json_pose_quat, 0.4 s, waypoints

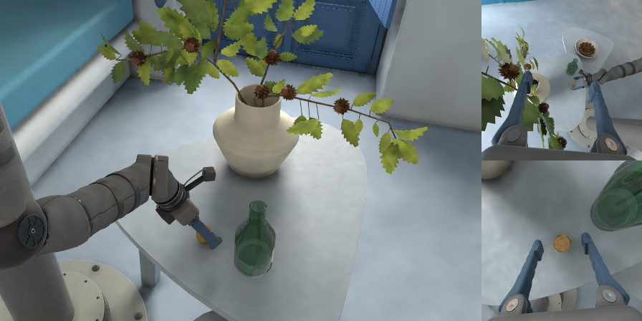R 407 -181 506, 45 7 -89, 16 -99 0, 85. L 480 55 976, 26 -71 -65, -94 -33 0, 124. Camera 137 -844 1318, 37 67 -64, 89 -45 4
{"right": {"position": [0.407, -0.181, 0.506], "rotation": [0.019, -0.969, -0.079, -0.232], "gripper": 0.085}, "left": {"position": [0.480, 0.055, 0.976], "rotation": [0.239, 0.741, -0.526, 0.342], "gripper": 0.124}}

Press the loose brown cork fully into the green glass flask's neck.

{"right": {"position": [0.412, -0.180, 0.496], "rotation": [0.017, -0.969, -0.078, -0.235]}}
